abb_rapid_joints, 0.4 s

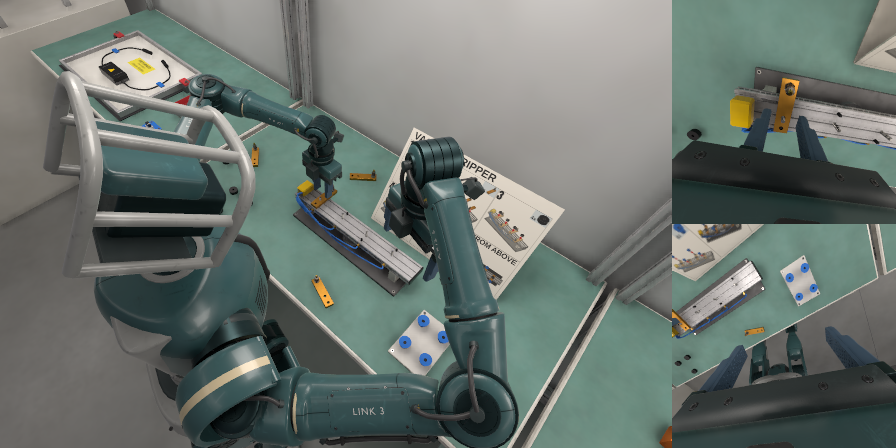R joints 111 35 -72 99 -66 115 -107, 393 -139 363, 0 0 -100, 0 -100 0, 110. L joints 99 59 -103 111 -87 83 66, 425 263 115, 0 -1 -100, 26 -97 0, 36. Torso joints 419. Base. Camera 97 -398 923, 30 53 -80, 87 -49 0
T_ROB_R: MoveAbsJ [111.2,34.5,-72.4,99.0,-65.8,115.2,-107.2], vmax, fine, tool0;
T_ROB_R: g_MoveTo 110.0;
T_ROB_L: MoveAbsJ [98.9,59.2,-103.0,111.3,-87.4,83.2,66.4], vmax, fine, tool0;
T_ROB_L: g_MoveTo 36.2;
Set_torso [419.0];
Set_base [0.0,0.0,0.0];

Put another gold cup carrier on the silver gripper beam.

T_ROB_R: MoveAbsJ [111.1,34.6,-72.4,99.2,-65.9,115.0,-107.2], vmax, fine, tool0;
T_ROB_L: MoveAbsJ [97.7,51.5,-100.0,87.8,-84.3,86.2,27.8], vmax, fine, tool0;
T_ROB_L: g_MoveTo 48.2;
Set_torso [420.5];
